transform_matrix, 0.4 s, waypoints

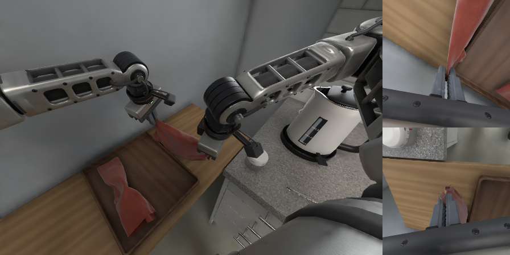R 325 -182 105, 23 -11 -97, -60 77 -23, 3. L 512 -47 105, 23 -11 -97, -60 76 -23, 6. Base. Head -22 45. Camera 115 -31 442, 66 -27 -71, -38 -93 0
right matrix: -0.766 -0.601 0.229 0.325 -0.634 0.766 -0.108 -0.182 -0.111 -0.228 -0.967 0.105; gripper: 0.003
left matrix: -0.765 -0.603 0.226 0.512 -0.635 0.765 -0.109 -0.047 -0.107 -0.227 -0.968 0.105; gripper: 0.006
base: 0.000 0.000 0.000
head: -0.384 0.785

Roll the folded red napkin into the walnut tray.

right matrix: -0.852 -0.470 0.231 0.313 -0.509 0.847 -0.155 -0.152 -0.123 -0.249 -0.961 0.103; gripper: 0.000
left matrix: -0.852 -0.469 0.232 0.519 -0.510 0.844 -0.165 -0.047 -0.119 -0.259 -0.959 0.104
head: -0.383 0.785
